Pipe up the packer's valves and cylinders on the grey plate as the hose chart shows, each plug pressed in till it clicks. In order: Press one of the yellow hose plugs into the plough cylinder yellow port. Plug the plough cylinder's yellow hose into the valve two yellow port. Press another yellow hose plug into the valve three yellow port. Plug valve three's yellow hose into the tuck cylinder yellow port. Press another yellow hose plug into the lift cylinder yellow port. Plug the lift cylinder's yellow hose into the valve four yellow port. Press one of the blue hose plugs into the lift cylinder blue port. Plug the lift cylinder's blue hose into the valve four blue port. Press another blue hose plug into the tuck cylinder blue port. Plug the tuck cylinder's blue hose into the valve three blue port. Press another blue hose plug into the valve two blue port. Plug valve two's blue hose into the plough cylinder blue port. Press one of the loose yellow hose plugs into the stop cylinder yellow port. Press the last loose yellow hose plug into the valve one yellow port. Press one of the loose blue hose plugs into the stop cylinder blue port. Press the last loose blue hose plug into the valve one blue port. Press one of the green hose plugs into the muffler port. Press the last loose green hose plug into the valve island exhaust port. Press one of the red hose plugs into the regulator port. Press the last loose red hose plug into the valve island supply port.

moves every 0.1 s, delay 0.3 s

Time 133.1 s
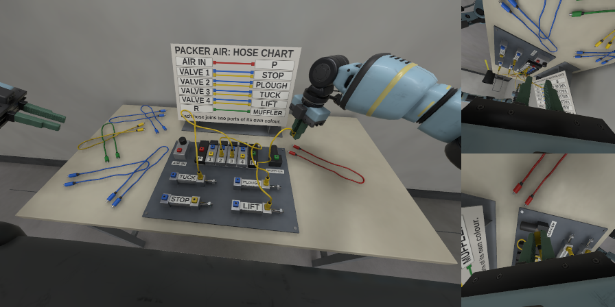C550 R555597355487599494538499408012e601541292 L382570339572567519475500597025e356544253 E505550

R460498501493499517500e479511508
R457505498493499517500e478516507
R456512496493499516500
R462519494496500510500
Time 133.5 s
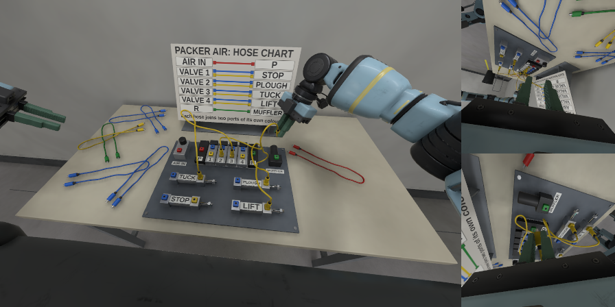C550 R539595356463591483541499409012e593546295 L382570339572567519475500597025e356544253 E505550

R469525492498500504500
R477524491
R483522492
R489517494
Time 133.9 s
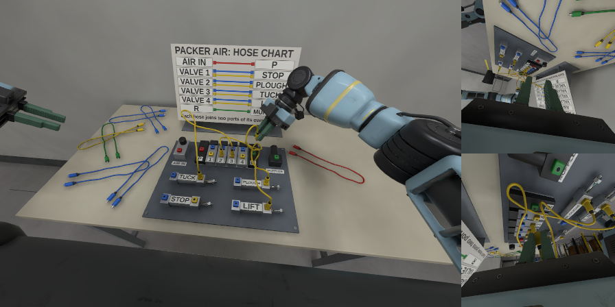C550 R521600354445579474542499409012e584554298 L382570339572567519475500597025e357544253 E505550

R492513496
R494509497
R496506498
R498502499
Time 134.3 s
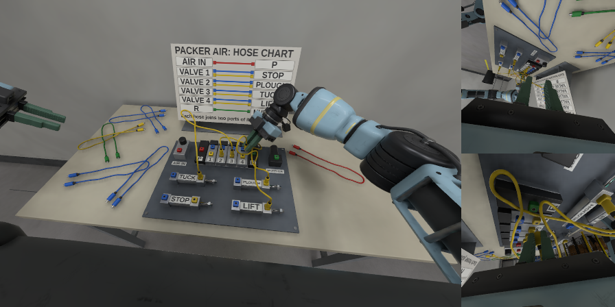C550 R513609350444578473542499409012e581560298 L382570339572567519475500597025e356544253 E505550

hold
hold
R500502500500500501500
R500504499499500501500
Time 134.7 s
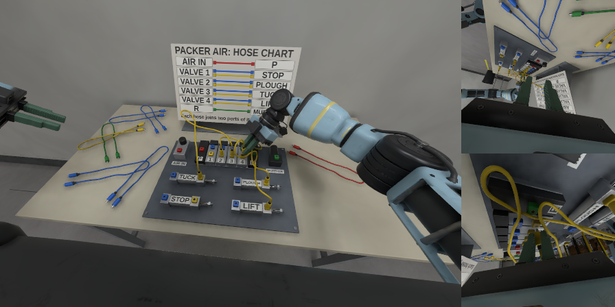C550 R511612350444578474542499409012e580561297 L382570339572567519475500597025e356544253 E505550

R500505499499500501500
R500506500
R500509500e499501500
R500511499
